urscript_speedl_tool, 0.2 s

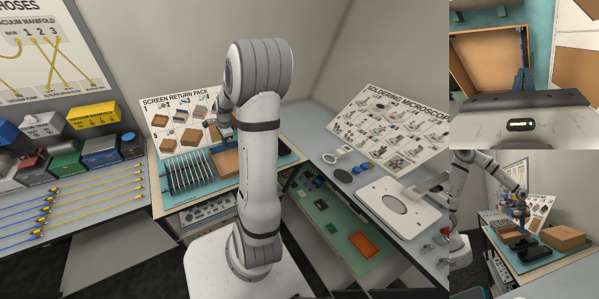R -2 544 560, 0 100 0, -39 0 92, 2. Base. Head -23 46. Camera 612, 0 72 69, 100 0 0

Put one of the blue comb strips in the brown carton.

speedl(in_tool([0.000, 0.000, -0.020, 0.00, 0.00, 0.00]), a=5)
rq_move(255)
set_base([0.000, 0.000, 0.00])
set_head([0.00, 0.00])
